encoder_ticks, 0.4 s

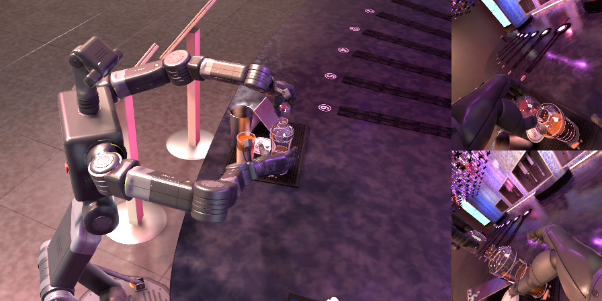R joints 104 48 -125 109 -20 -38 -155, 586 -119 1162, 48 85 -19, 87 -49 1, 96, tips 15 -12 123, 21 105 124, 4 106 126, -13 107 122, -28 104 103. L joints 108 -10 -90 43 58 -90 77, 636 -37 1258, 16 8 -98, -88 -44 -18, 39, tips 14 -20 124, 20 -74 126, 4 -75 125, -12 -67 122, -27 -69 109. Torso joints 393. Camera -56 -1394 2239, 27 75 -61, 95 -31 3
3226,2595,631,3293,1817,1618,283,96,15,-12,123,21,105,124,4,106,126,-13,107,122,-28,104,103,3277,1933,1019,2536,2709,1019,2919,39,14,-20,124,20,-74,126,4,-75,125,-12,-67,122,-27,-69,109,393

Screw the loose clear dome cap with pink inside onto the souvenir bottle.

3226,2595,631,3293,1817,1618,283,95,15,-12,123,21,105,124,4,107,126,-13,106,122,-28,105,102,3277,1933,1019,2536,2709,1019,2918,25,17,-56,112,20,-49,118,5,-58,120,-12,-67,122,-27,-69,109,393
